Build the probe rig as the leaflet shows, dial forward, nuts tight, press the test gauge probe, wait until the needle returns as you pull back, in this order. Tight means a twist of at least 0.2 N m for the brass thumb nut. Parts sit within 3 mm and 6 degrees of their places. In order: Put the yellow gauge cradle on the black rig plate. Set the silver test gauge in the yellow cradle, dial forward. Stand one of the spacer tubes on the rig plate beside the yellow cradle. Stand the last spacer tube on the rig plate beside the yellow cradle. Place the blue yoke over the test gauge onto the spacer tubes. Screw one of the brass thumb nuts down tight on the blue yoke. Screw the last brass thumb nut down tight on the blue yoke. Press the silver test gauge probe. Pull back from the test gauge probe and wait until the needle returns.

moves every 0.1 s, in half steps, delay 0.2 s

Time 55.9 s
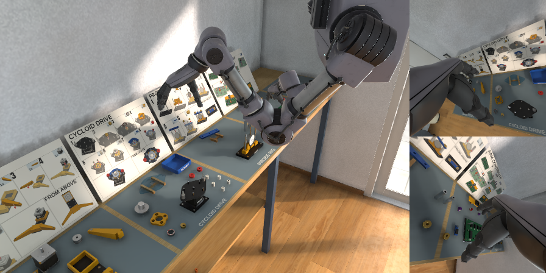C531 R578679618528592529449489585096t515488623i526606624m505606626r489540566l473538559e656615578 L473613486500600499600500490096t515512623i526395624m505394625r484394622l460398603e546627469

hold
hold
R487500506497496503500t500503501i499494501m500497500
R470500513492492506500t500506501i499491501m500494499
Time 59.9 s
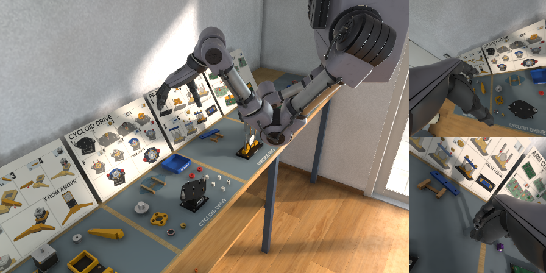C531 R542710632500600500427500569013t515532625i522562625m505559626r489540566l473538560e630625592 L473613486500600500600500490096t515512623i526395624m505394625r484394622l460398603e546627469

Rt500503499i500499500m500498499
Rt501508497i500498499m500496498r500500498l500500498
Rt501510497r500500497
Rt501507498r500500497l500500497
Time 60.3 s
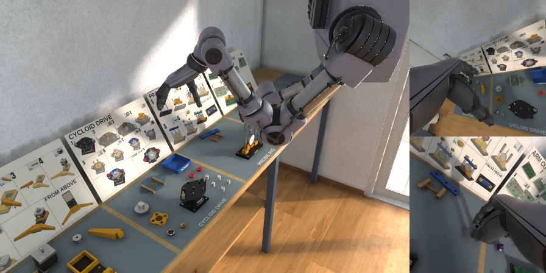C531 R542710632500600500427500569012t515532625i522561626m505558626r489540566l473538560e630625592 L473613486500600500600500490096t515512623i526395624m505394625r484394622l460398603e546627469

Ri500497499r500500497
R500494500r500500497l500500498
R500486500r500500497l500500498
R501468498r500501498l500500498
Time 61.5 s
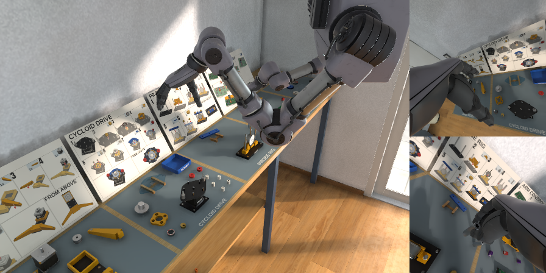C531 R540680614500600501415499553010t516534624i522561625m505557625r488542557l472539552e640611603 L473613486500600500600500490096t515512623i526395624m505394625r484394622l460398603e546627469

R487480388498464499500
R488496392498466499500
R488506403498470499500
R492514430498476499500
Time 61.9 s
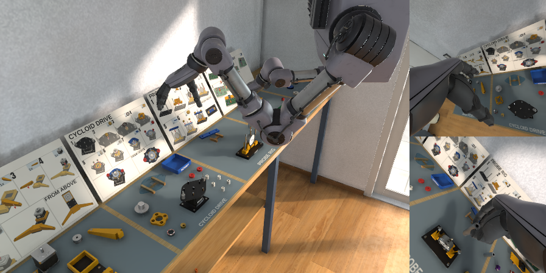C531 R538672590500600501404500529010t516534624i522561625m505557625r488543556l472540551e643622583 L473613486500600499600500490096t515512623i526395624m505394625r484394622l460398603e546627469

R495524458498486499500
R498528482500494500500
R498522493
R500516500
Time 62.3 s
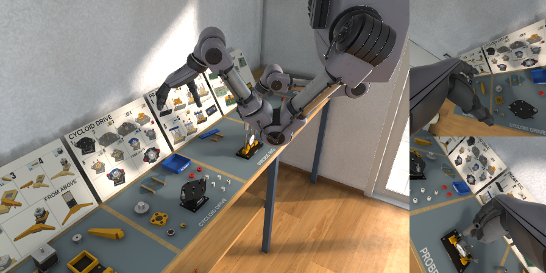C531 R536677577501600501401500514010t516534624i522561625m505557625r488543556l472540551e639631556 L473613486500600499600500490096t515512623i526395624m505394625r484394622l460398603e546627469

R499510502
R500506500
hold
hold
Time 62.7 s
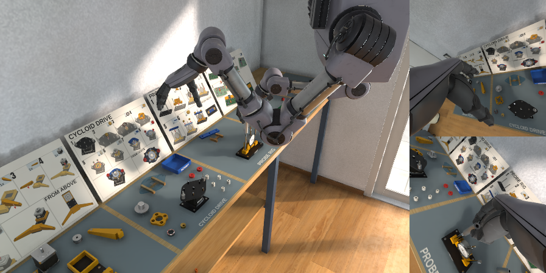C531 R536679576500600501401500514010t516534624i522561625m505557625r488543556l472540551e639631556 L473613486500600500600500490096t515512623i526395624m505394625r484394622l460398603e546627469

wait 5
R502500501
R501502503497500501500
R501504503
R502506501
R501508498
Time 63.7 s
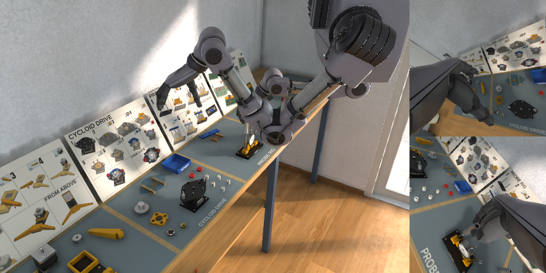C531 R536680577500600500401500514010t516534624i522561625m505557625r488543556l472540551e640631557 L473613486500600500600500490096t515512623i526395624m505394625r484394622l460398603e546627469

R500510500
R500512500t500509497m500497499
R500512500
R500506500
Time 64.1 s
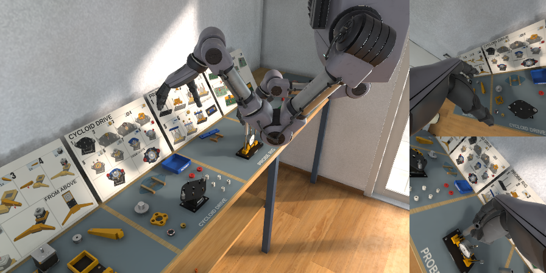C531 R537682577500600499401500514010t515534624i522561625m505557625r488543556l472540551e640631557 L473613486500600500600500490096t515512623i526395624m505394625r484394622l460398603e546627469

R500502500
hold
hold
R500506500
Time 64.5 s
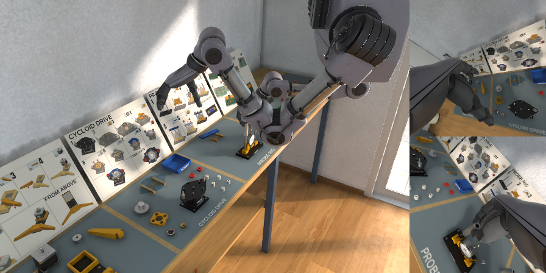C531 R537683577500600499401500514010t515534624i522561625m505557625r488543556l472540551e640631557 L473613486500600500600500490096t515512623i526395624m505394625r484394622l460398603e546627469

R500514500
R500528500
R500540500
R500550500
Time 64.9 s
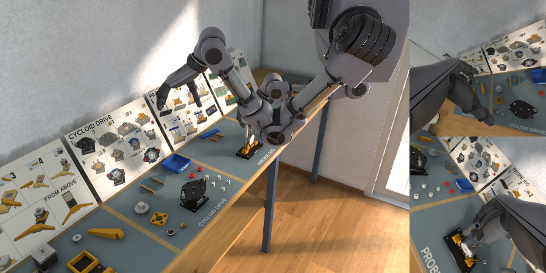C531 R537686577500600499401500514010t515534624i522561625m505557625r488543556l472540551e639631556 L473613486500600500600500490096t515512623i526395624m505394625r484394622l460398603e546627469

R500556500
R500552500
R500544500
R500532500
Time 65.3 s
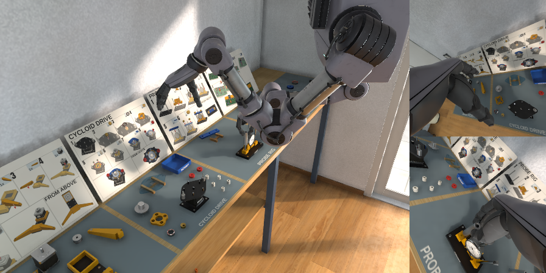C531 R536697577500600499401500514010t515534624i522561625m505557625r488543556l472540551e638632556 L473613486500600499600500490096t515512623i526395624m505394625r484394622l460398603e546627469

R500518500
R502508501t502508498
Rt501506498i500496499m500498499
R500500500t500502500i500499500m500499500
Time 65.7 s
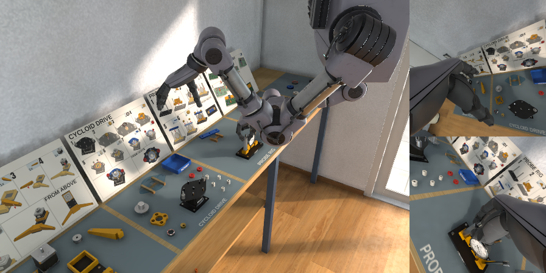C531 R536703577500600499401500514010t515534624i522561625m505557625r488543556l472540551e636633555 L473613486500600499600500490096t515512623i526395624m505394625r484394622l460398603e546627469

Rt499500500i500501500m500501500
Rt500499500
Ri500501500m500501500
Rt500499500i500501500m500501500
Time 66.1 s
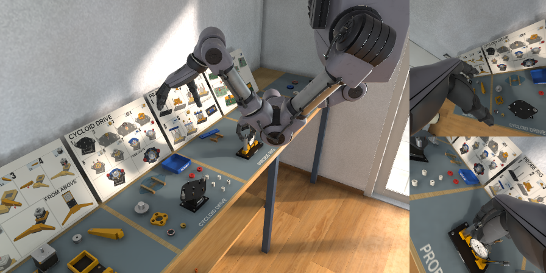C531 R537703577500600500401500514012t515533624i522562625m505558626r488543556l472540551e636633555 L473613486500600500600500490096t515512623i526395624m505394625r484394622l460398603e546627469

Rt500497500i500503500m500503500
Rt500496500i500504500m500504500
Ri500503500m500504500r500499501l500499501
Ri500501500m500505500r500499505l500499504
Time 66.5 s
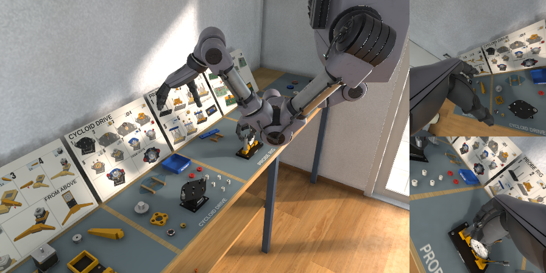C531 R537703577500600499401500514019t515530624i522566625m505561626r488543556l472540551e636633555 L473613486500600500600500490096t515512623i526395624m505394625r484394622l460398603e546627469

R500498500i500499500r500497506l500499504
R500484500r500498506l500499505
R500464500r500499505l500499504
R500436500l500499504
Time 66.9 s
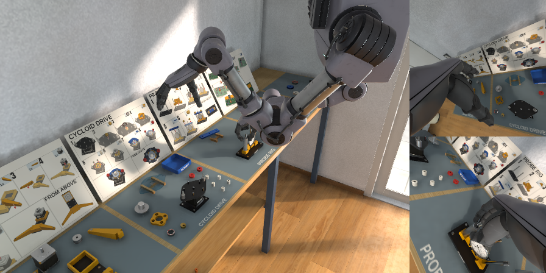C531 R537702577500600499401500514023t515528624i522566625m505566626r489540561l473539555e636633555 L473613486500600499600500490096t515512623i526395624m505394625r484394622l460398603e546627469

R500418500r500500502
R502428501
R502454501
R500478500
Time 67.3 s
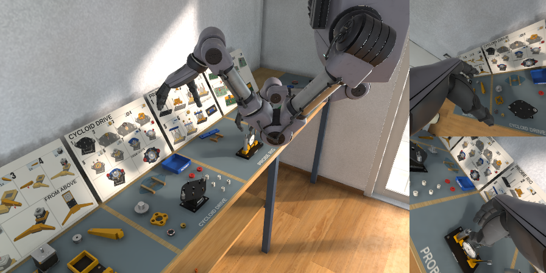C531 R537686577500600500401500514023t515528624i522566625m505566626r489540566l473538559e640631556 L473613486500600500600500490096t515512623i526395624m505394625r484394622l460398603e546627469

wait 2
R500500500
R499500502t500498500i500502500m500501499
R502500513500508500500t500496500i500504500m500503499
R506500532500520500500m500503500
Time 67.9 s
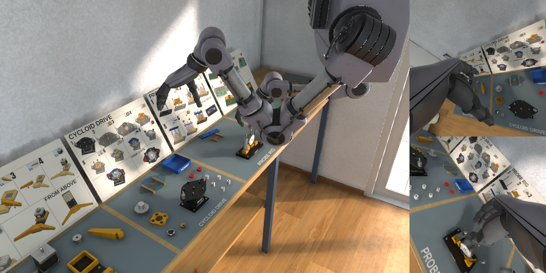C531 R537683577500600499401500514023t515528624i522566625m505566626r489540566l473538560e640631557 L473613486500600499600500490096t515512623i526395624m505394625r484394622l460398603e546627469

R511500561500538500500
R515500587500556500500
R519500606500568500500
R521500613503574499500
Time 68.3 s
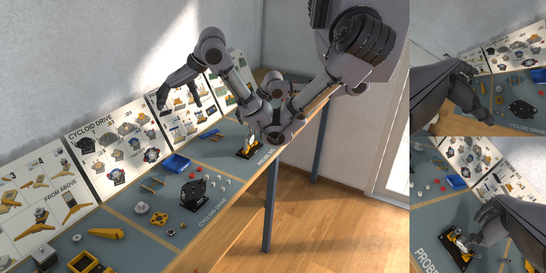C531 R539683586500600499406500535030t515524624i522570625m505569625r489540566l473538560e642628568 L473613486500600500600500490096t515512623i526395624m505394625r484394622l460398603e546627469

R522500617503576499500
R521502619502578501500
R522512617503576499500
R520526616503576499500
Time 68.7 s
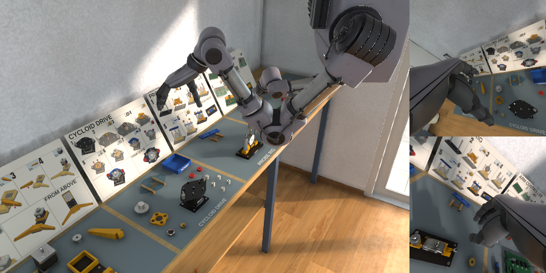C531 R543683608500600499433501575030t515524624i523570625m505569625r489540566l473538560e641624583 L473613486500600500600500490096t515512623i526395624m505394625r484394622l460398603e546627469

R518552603503568499500
R514572583501554498500
R511568550501536498500
R506552527503520499500
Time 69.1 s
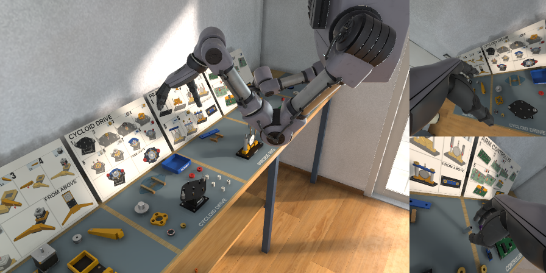C531 R547690633499600499483501598030t515524624i523570625m505569625r489540566l473538560e632623595 L473613486500600500600500490096t515512623i526395624m505394625r484394622l460398603e546627469

R503536509
R501520503500502500500
R500510500
hold
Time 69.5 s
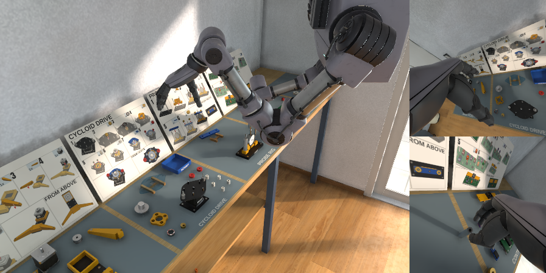C531 R549702640500600500500500600030t515524624i523570625m505569625r489540566l473538560e624628592 L473613486500600499600500490096t515512623i526395624m505394625r484394622l460398603e546627469

hold
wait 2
R501506498502496501500
R501514498502492501500
R501524498
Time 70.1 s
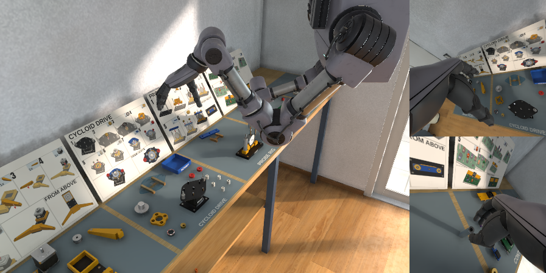C531 R549703640500600499501501600030t515524624i523570625m505569625r489540566l473538560e624628592 L473613486500600500600500490096t515512623i526395624m505394625r484394622l460398603e546627469

R500530500500498500500
R500526500
R500518500
R500508500
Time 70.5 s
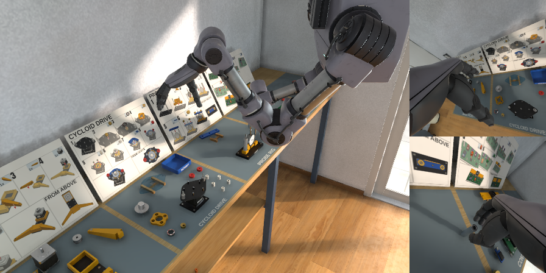C531 R549708640500600500497500600030t515524624i523570625m505569625r489540566l473538560e623630589 L473613486500600499600500490096t515512623i526395624m505394625r484394622l460398603e546627469

hold
hold
Rt500502500i500499500m500498500
Rt500506500i500495500m500495500
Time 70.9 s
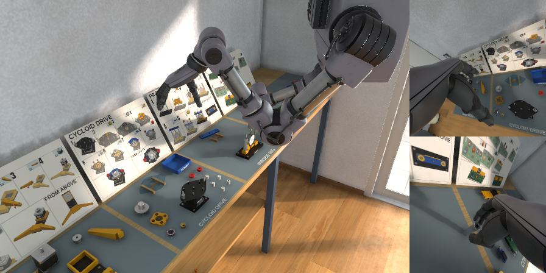C531 R549710640500600500497500600030t515524624i523570625m505569625r489540566l473538560e622631588 L473613486500600500600500490096t515512623i526395624m505394625r484394622l460398603e546627469

Rm500495500
Rt500505500i500495500m500495500
Rt500504500i500495500m500495500
Rt500504500i500495500m500495500
Rt500504500i500495500m500494500
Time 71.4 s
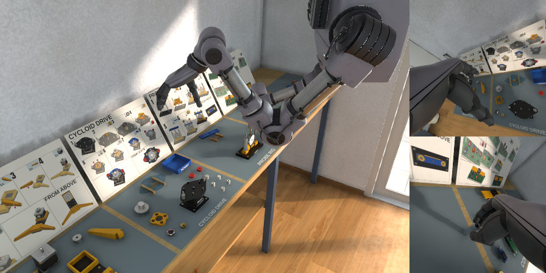C531 R549710640500600500497500600019t515530624i522565625m505564625r489540566l473538560e622631588 L473613486500600500600500490096t515512623i526395624m505394625r484394622l460398603e546627469

Rt500499500i500499500m500494500
Rt500499500m500494500
Rt501506499i500497499m500499499
Rt501510497i500496499m500500498r500500497l500500498
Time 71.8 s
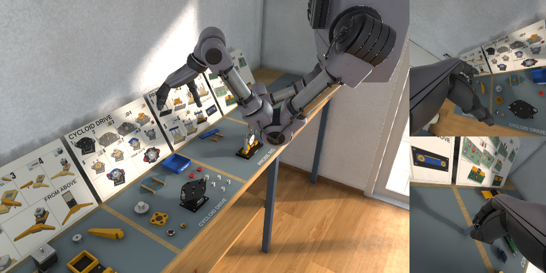C531 R549710640500600500497500600013t515531625i522561626m505557626r489540566l473538560e622631588 L473613486500600500600500490096t515512623i526395624m505394625r484394622l460398603e546627469

Rt501508498m500501499
Ri500495499m500499499r500500497l500500497
Rr500500497
R500492500l500500498
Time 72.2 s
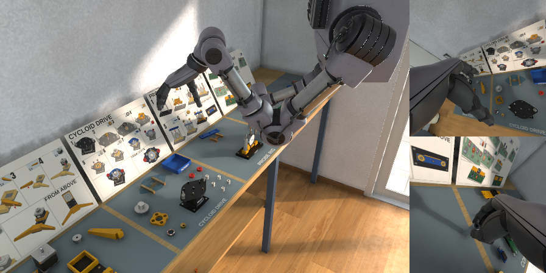C531 R549710640500600500497500600010t515534624i522561626m505557625r489540563l473538558e622631588 L473613486500600500600500490096t515512623i526395624m505394625r484394622l460398603e546627469

R500480500r500501498l500500498
R500462500
R501444496500496500500
R502424482500486500500r500501499l500501499
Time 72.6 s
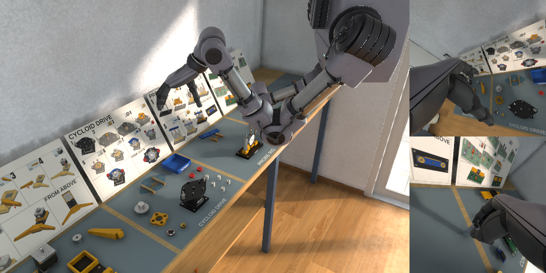C531 R549708640500600500497500600010t515534624i522561626m505557625r489540560l473538555e623630589 L473613486500600500600500490096t515512623i526395624m505394625r484394622l460398603e546627469

R501408466498474499500i500494498
R501402448499462497500t501507498r500501498l500501499
R501408433498452499500t501508498i499493498l500501498
R501424422496446499500t501509498m500498500r500501498
